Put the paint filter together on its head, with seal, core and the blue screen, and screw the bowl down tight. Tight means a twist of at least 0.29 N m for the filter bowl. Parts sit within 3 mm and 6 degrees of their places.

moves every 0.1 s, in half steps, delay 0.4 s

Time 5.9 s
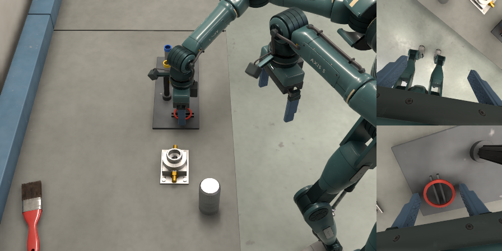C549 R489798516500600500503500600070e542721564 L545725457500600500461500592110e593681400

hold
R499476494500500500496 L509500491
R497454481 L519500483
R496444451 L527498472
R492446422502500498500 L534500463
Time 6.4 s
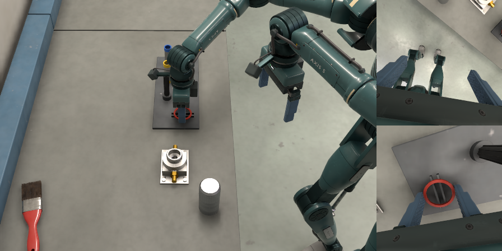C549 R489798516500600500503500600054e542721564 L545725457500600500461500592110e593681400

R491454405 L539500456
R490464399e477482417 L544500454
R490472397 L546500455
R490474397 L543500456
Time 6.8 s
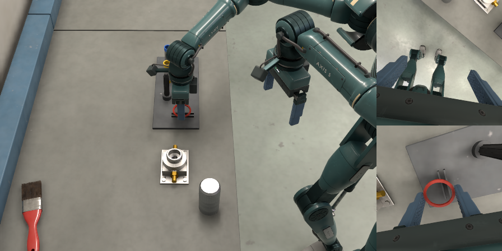C549 R489790511500600500503500600054e541718562 L549725454500600500461500592110e595681396

R490484399 L537500461e535498461
R491496405500500500500 L531498469
R494516436 L524500477
R495528465 L517500484
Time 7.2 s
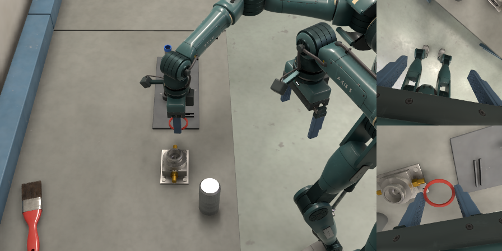C549 R487781489501600501503499600054e535714544 L559725444500600501461499592110e602682384

R498522488 L507500491
hold
hold
hold
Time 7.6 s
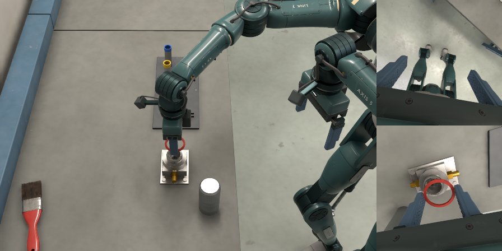C549 R485780470501600501503499600054e535716524 L566725437500600501461499592110e608682377

R498510500
R496522499
R498528500
R500526500498500502500
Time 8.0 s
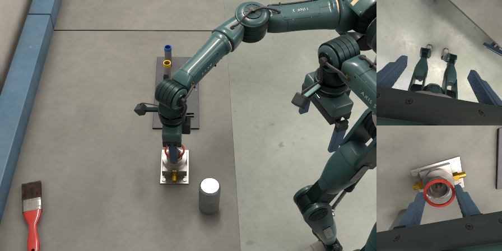C549 R485783468501600501503499600054e535718522 L567725436500600500461500592110e609682375

R500522500
R500518500
hold
R500504500 L500500500
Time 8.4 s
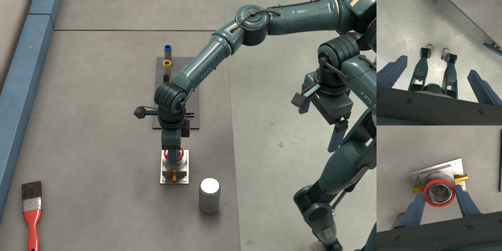C549 R484787468501600501503499600054e535720521 L567725435500600500461500592110e609682375

hold
hold
R500502500500500500510
R500502500500500500509
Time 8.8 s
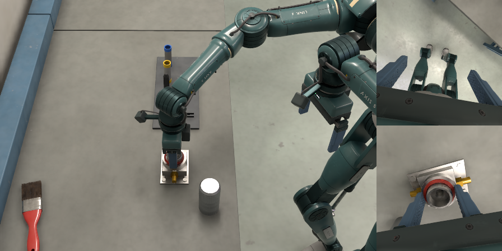C549 R484791468500600500503500600054e535722522 L567725436500600500461500592110e609682375

hold
hold
R500488502
R499466504
R497446522500502500477
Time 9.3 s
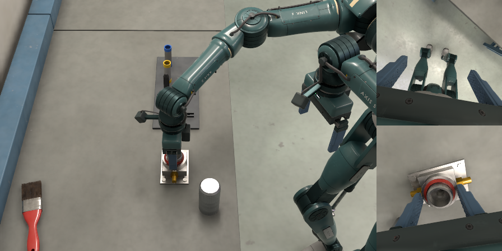C549 R484791468500600500503500600063e535722522 L567725436500600500461500592110e609682376

R494438554
R491442580500504500500
R489454593500504500500
R489464597500504498500
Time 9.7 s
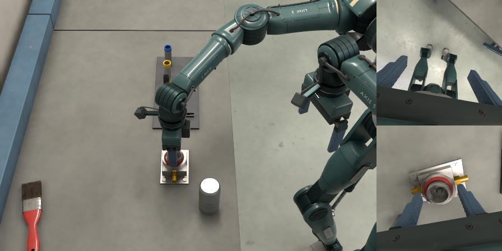C549 R484786469500600500503500600059e535720523 L567725436500600500461500592110e609682376

R489470597500504498500
R488472601502504500500
R488472601502504500500e516482563
R488474599500504498500e519484558
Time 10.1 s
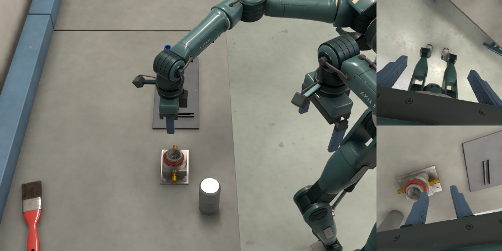C549 R482775487500600500506500600040e535713538 L567725436500600500461500592110e609682376

R488474599500506500500e520492556
R488482599e520496552
R488488599500504500500e521494546
R491504580e515502533
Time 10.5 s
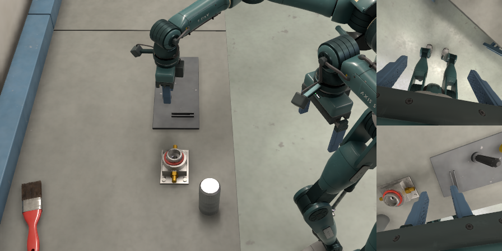C549 R480768509500600500509500600040e538710554 L567725436500600500461500592110e609682375

R495522546502502500500
R497526520502502500500
hold
hold
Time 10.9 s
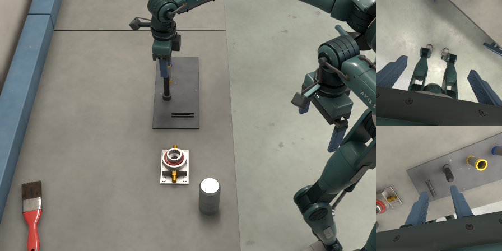C549 R477765531500600500513500599040e543708565 L567725436500600500461500592110e609682375

R500500500
hold
R500510500
R502526500
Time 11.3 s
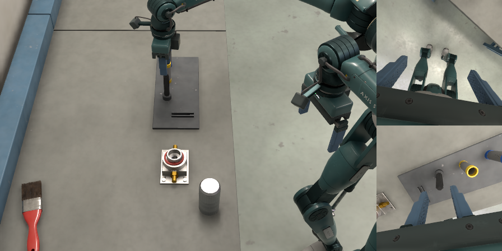C549 R477769535500600500514499599040e544710568 L567725436500600500461500592110e609682375

R502540500
R502548500498500500500
R502544500
R500538500
R500526500
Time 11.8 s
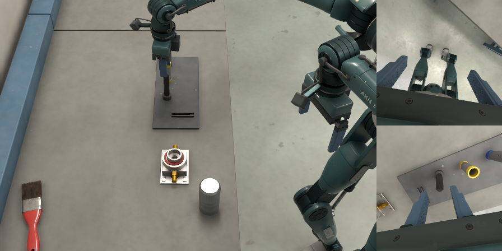C549 R477771535500600501514499599040e544711568 L567725436500600500461500592110e609682376

hold
R500502500
R500500500500500500472
hold
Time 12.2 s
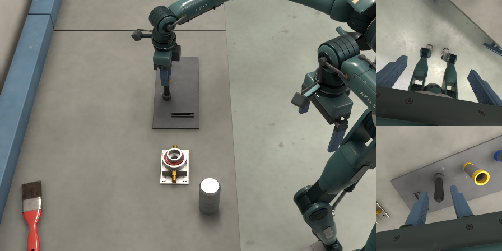C549 R477781535500600500514500599040e543715568 L567725436500600500461500592110e609682376

hold
hold
hold
hold
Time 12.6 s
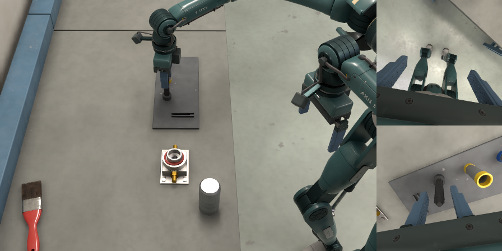C549 R477782535500600500513500599038e543715568 L567725436500600500461500592110e609682376

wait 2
R500474500
R501448496
R502432472
R507432444
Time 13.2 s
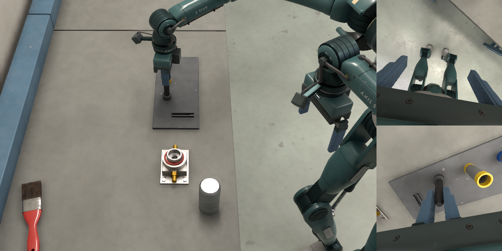C549 R477782535500600500513500599016e543715568 L567725436500600500461500592110e609682376

R509446418
R511466403
R513478395
R511484394e478486436
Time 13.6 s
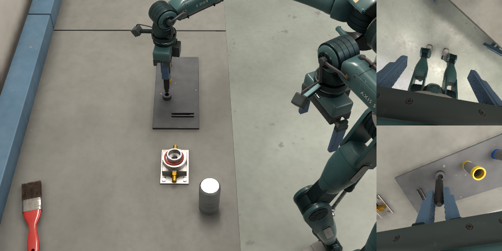C549 R477773532500600499514501599016e543712568 L567725436500600500461500592110e609682376

R511486394e479486430
R511486394e483488426
R513488395
R513490395500500500500
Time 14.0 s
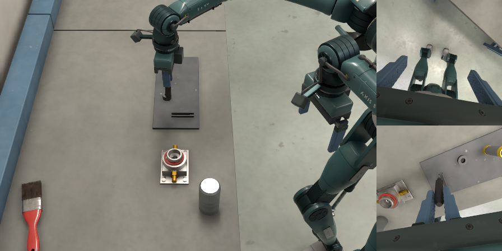C549 R480764512500600500514500599016e539709558 L567725436500600500461500592110e609682376

R512498397
R510510409
R508524436
R503530468
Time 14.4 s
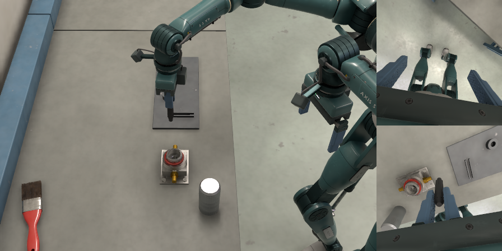C549 R482761489500600500514500599016e536706542 L567725436500600500461500592110e609682376

R500522490
hold
R500500500
hold
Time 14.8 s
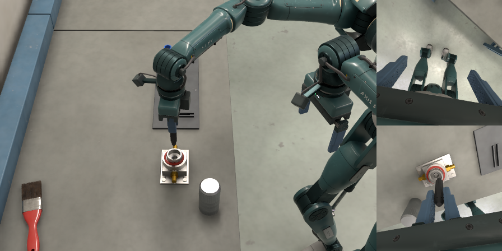C549 R485763470501600500514500599016e535708525 L567725435500600500461500592110e609682376

R500502500
R502516500
R502532500
R502540502
R500538500
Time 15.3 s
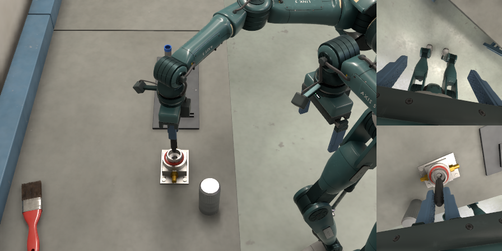C549 R485766468500600500514500599016e535709524 L567725436500600500461500592110e609682376

R500532500
R500526500
R500514500
hold
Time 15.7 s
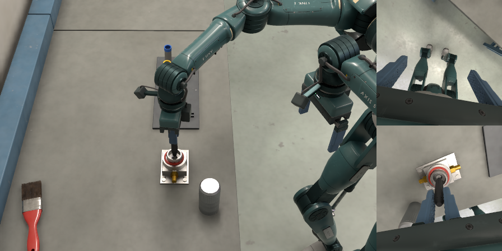C549 R485772468501600500514500599016e535712524 L567725436500600500461500592110e609682376

hold
R500502500500500500510
R500502500500500500509
hold
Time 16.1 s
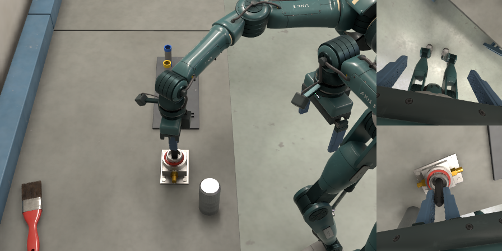C549 R485777468500600500514500599016e535714524 L567725436500600500461500592110e609682376

hold
R500494500
R500474500
R499450504500500500521
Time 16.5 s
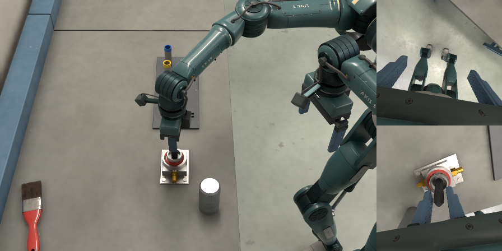C549 R485777468500600500514500599025e535715524 L567725436500600500461500592110e609682376

R497436530500504500500
R495438558500508500500
R492460586500510500500
R492484602500510500500
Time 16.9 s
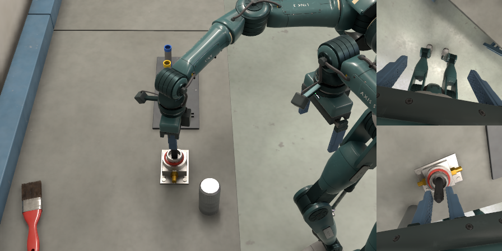C549 R485774468500600500514500599025e535713524 L567725436500600500461500592110e609682376

R491500608500510500500
R491504608500510500500e515494581
R493504608500510498500
R493506610500510498500
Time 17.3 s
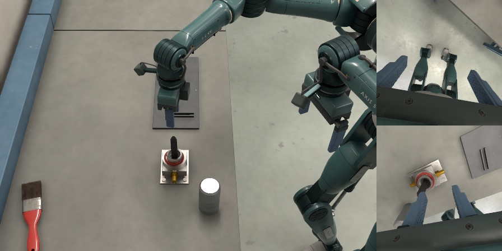C549 R484763483500600500519500598046e535707535 L567725436500600500461500592110e609682376

R491506608500510500500
R491506608500510500500
R491506610500512500500
R491506608502512500500
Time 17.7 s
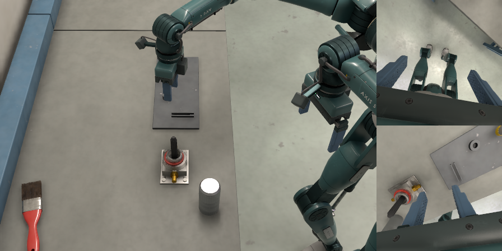C549 R482764507500600499527501596046e538707554 L567725436500600501461500592110e609682375

R491506608502510500500
R491506606500510500500
R493506608500510500500
R493510608500510500500
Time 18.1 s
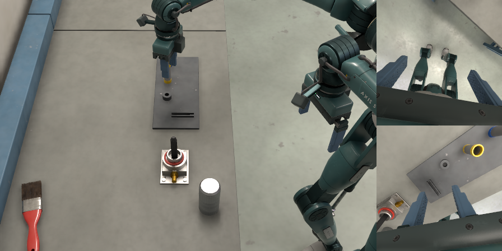C549 R480765531500600499535501594046e544709568 L567725436500600500461500592110e609682375

R492518602502510500500
R492526592502510500500
R494534562500508500500
R497536530500504500500
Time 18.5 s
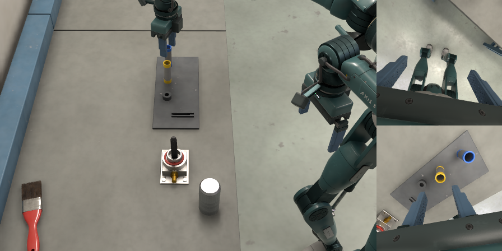C549 R478766555500600499542501591046e549710577 L567725436500600500461500592110e609682375

R498524512502502500500
hold
hold
hold
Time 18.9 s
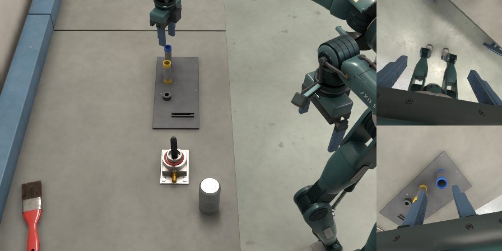C549 R477773571500600499548501588046e551713580 L567725436500600500461500592110e609682375

R500516500e500498498
R502532500
R502542500
R502544500
R500538500
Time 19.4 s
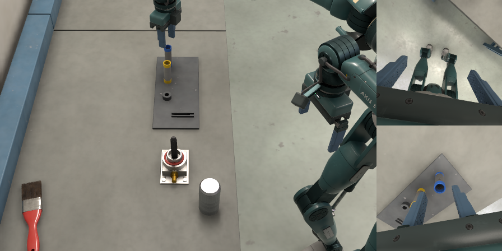C549 R477775572500600500548500588046e551714579 L567725436500600500461500592110e609682375

R500528500
R500516500
hold
hold
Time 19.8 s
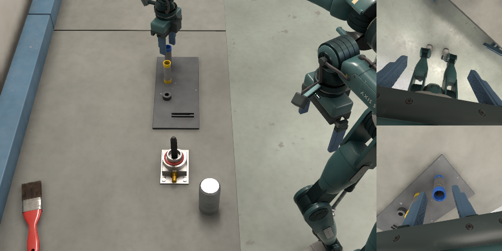C549 R477783572500600500548500588046e551716579 L567725436500600500461500592110e609682375

R502500500500500500474
hold
R500500500
hold
